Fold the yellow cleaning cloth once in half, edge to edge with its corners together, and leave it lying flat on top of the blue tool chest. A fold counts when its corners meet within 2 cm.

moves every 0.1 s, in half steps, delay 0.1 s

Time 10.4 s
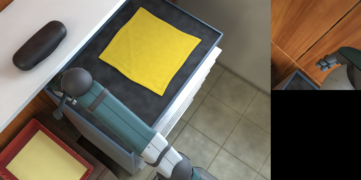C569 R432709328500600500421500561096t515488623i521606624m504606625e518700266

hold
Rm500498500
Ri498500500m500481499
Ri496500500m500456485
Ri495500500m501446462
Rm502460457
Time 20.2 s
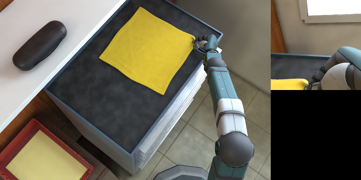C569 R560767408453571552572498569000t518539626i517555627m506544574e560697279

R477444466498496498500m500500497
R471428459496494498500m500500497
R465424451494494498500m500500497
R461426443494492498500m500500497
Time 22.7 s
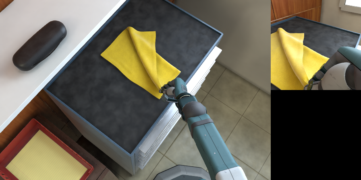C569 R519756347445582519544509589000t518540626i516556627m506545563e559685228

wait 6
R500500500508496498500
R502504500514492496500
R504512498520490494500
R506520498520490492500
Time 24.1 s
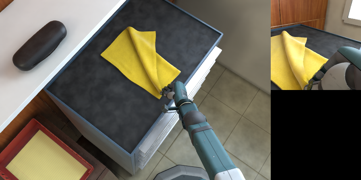C569 R521762347448581527537493593000t518540626i516556627m506545563e559685227

hold
R500500500
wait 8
R498490498t498513496i502485495
R496476496t498503498i501495498m500499504
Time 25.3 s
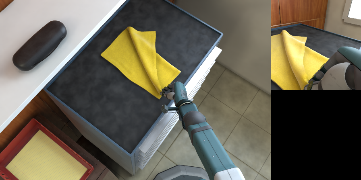C569 R521762347448581527537493593000t518540626i516556627m506545563e559685228

R494456494500498500500t497490499i499511500m500499509
R496442502500500500500t498489498i499515500m500500507
R499444536500504504500t498483498i499516498m500500505
R503456572500508506500t499489499i500507499
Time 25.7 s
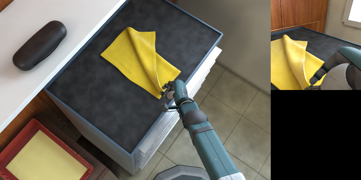C569 R520754346448581527537493593005t516534625i516563627m506544570e560685224

R504474598502510506500i500502499m500500502
R506482604502512508500m500500502
R508490606502512508500
R508494608502512508500m500500502
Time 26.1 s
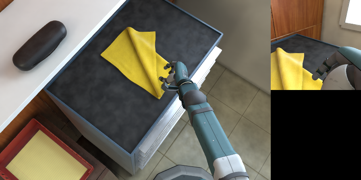C569 R520747364446579530543495590019t515523624i515571625m506544573e556685238

R508502608504512508500
R508508606504512510500t500501500
R508518604504510510500
R508524602504510508500
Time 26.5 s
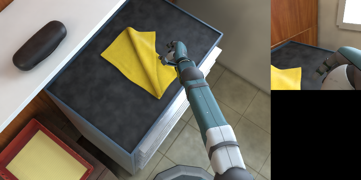C569 R521747386444575535550497586019t515523624i515571625m506544574e553688258

R506530594504508508500
R506532582504508506500
R505528564504506506500
R505520546
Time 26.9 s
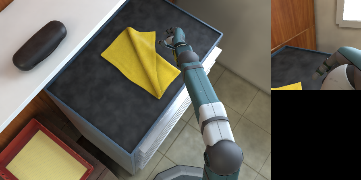C569 R521752406443572539555498583019t515524624i515571625m506544575e551695275

R502510524502502502500
R502504508
hold
hold
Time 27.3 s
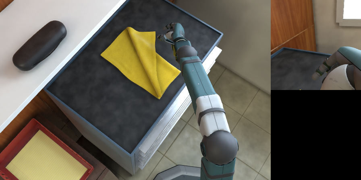C569 R522755412442570541557499582019t515524624i515571625m506544575e550698281

R484512510500498500500
R466524523500496500500
R457540529500494500500
R461548527502494500500
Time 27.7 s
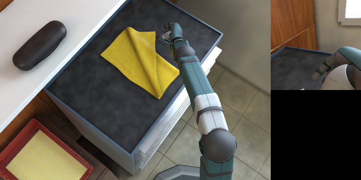C569 R518758414441570540555499583019t515524624i515571625m506544575e549700284

R472544519
R482536510
R492520502
hold
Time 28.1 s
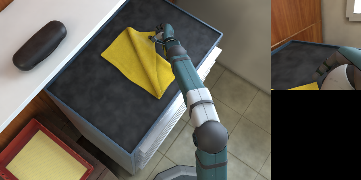C569 R512766418440570539553498585019t515524624i515571625m506544575e546705290

R500502500500500500500t499502500i500498500m500500499
Rt499505499i500494499m500500497
Rt499506499i500493499
Rm500500497
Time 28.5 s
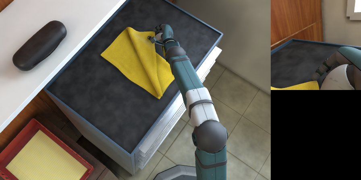C569 R512767418440570539553498585015t516526624i515568625m507544573e546705290

Rt499502500i500499500m500500497
R500502500t499504500i500497500m500500497
R500502498t499505499i501495499m500500497
R498504496t499506499i501495499m500500497
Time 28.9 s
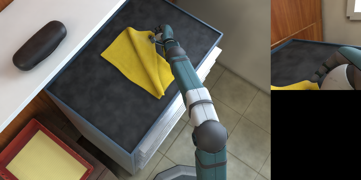C569 R512767418440570539553498585007t517531623i516563624m507544569e546705290

R498504494t499505499i501496499m500500497
R496504494m500500497
R496504494t499503500i500498500m500500497
R496504496t498502500i500498500m500501498
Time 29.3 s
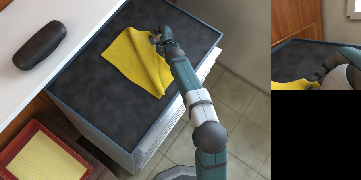C569 R511768417440570539553498585000t518537622i517559623m507544565e546705289

R496504494500498500500i500497500m500501498
R496504494t498502500i500496499
R496506494
R496508496t498502500i500496499
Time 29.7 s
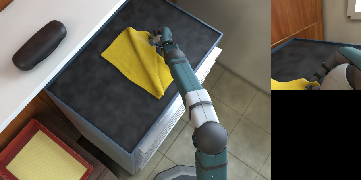C569 R510768416439569539552498585000t518539622i516558624m507545563e546704288

hold
Rt498502500i500495499
Rt498503499
Ri501494498
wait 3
R492486488
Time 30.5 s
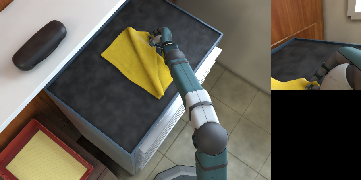C569 R510768415439569539552498585000t518539623i516558624m507545562e546704288

R481470472498496498500
R469448459500492498500t499502500i501495499
R457440451502490498500t498499500i500498500m500500501
R445438449502488498500i500499500m500500503
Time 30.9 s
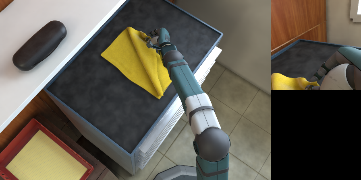C569 R506760409439570536549498587000t517538623i516558624m507545562e546700283

R433446447500486498500t499500500m500499504
R421458451500484498500
R411472456502482498500
R403492464502482498500m500500501
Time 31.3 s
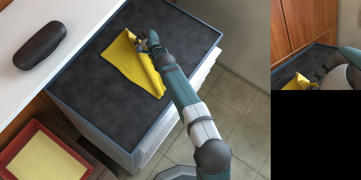C569 R492750399436570531540496592000t516537623i516558624m507544566e544695275

R399510472502482498500
R406526484500484498500
R418534494502486500500
R438536499502490500500
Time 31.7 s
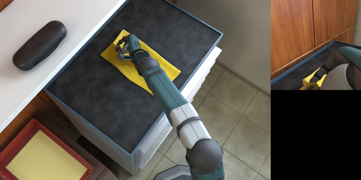C569 R473753394434571523528495596000t516537623i516558624m507544567e539697275

R456528501
R476516500500496500500
hold
Rm500500501
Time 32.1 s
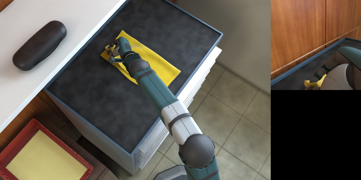C569 R465758394433571521524494597000t516537623i516558624m507544567e535700279

R500498500500500502500
R500500500
hold
hold
R502508502502500500500
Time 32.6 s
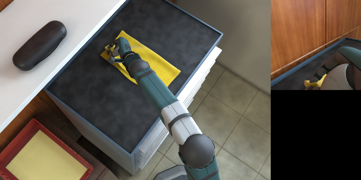C569 R465758394433571521524494597000t516537623i516558624m507544568e535700279

R502518506
R502524506
R500522504
hold
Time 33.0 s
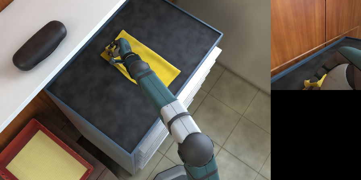C569 R465761395433571522524493597000t516537623i516558624m507544568e534701280

hold
R500500500
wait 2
R500494498t500497500i500502500m499500502
R498484496t499491501i499508501m499499503
R496472496t499487501i499512501m500498504
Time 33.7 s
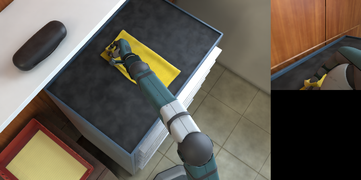C569 R465762395433571522524493597000t516536623i516558624m507544568e534701280

R496464496m500499504
R496462496
R498466496
R498480498502500500500m500501501
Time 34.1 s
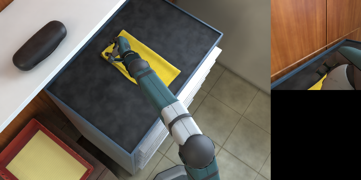C569 R464756394433571522524493597017t515524624i515570625m506542573e535700278

hold
R500500500500500500500
hold
R498502502
R484510514504498500500
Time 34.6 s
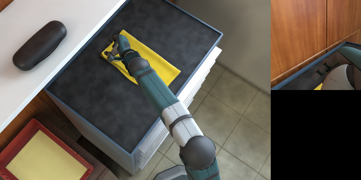C569 R464753393433571522524493597018t515523624i515570626m506543574e535699278

R473524527508494498500
R473542529510494498500
R480554520508496498500
R490550508504498500500
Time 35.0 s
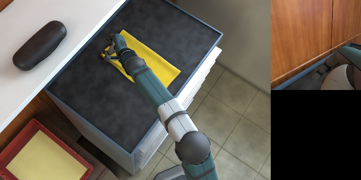C569 R460758398433570523521488597018t515523624i515570626m506543574e532703282

R496538502
R500520500
hold
hold
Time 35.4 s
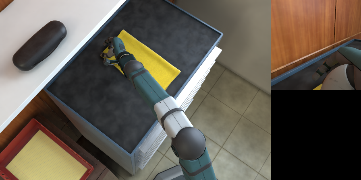C569 R459765399433570524520486597018t515524624i515570626m506543574e530706285

hold
R500486500t499499500
R500468500
R504446492
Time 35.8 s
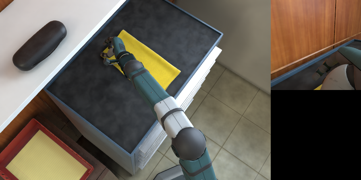C569 R459764399433570524520487597018t515524624i515570626m506543574e530706285

R510432482496502500500
R519428462492502502500
R527428445490504502500
R533430433488504502500
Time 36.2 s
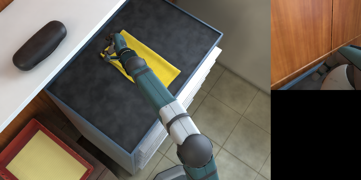C569 R461751393432570522522490597019t515523624i515570626m506543574e533701279

R537436429484504500500
R539448425484504500500
R539456421484506500500
R537468423484506500500
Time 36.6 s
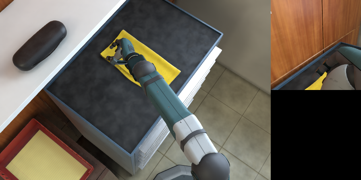C569 R469738378432571518525500597019t515523624i515570626m506543574e541692265

R533478431484504500500
R525488448488504500500
R519494460490502500500
R510498478
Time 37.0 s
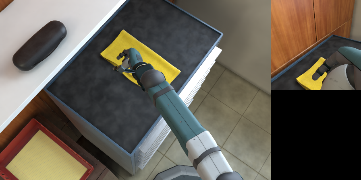C569 R476734365432572514529509595019t515523624i515570626m506543574e547687253

hold
hold
R500500500500500500500
hold
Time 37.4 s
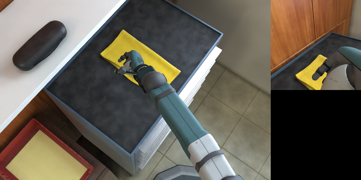C569 R477734363432573513529510595019t515523624i515570626m506543574e548687251

hold
hold
hold
hold
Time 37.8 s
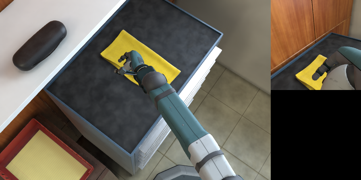C569 R477734363432573513529510595019t515523624i515570626m506543574e549687251

hold
hold
hold
hold
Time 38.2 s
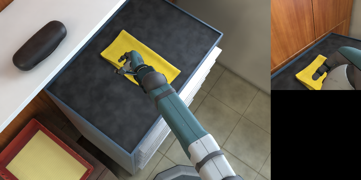C569 R477734363432573513529510595019t515523624i515570626m506543574e549687251

done
